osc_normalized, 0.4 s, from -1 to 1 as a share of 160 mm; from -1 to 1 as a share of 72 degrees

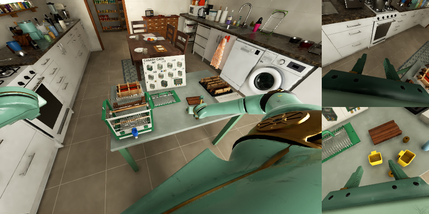R 422 -531 84, 55 -39 -74, -57 -82 0, 74. L 623 257 374, 71 41 -57, 50 -86 1, 50. Base. Head -33 47. Camera 103 -43 695, 57 -36 -74, -54 -84 0

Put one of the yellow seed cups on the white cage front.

[0.145, -0.094, -0.257, 0.002, 0.005, 0.037, -0.18, 0.000, 0.000, 0.000, 0.000, 0.000, 0.000, 0.10, 0.000, 0.000, 0.000, 0.000, 0.000]
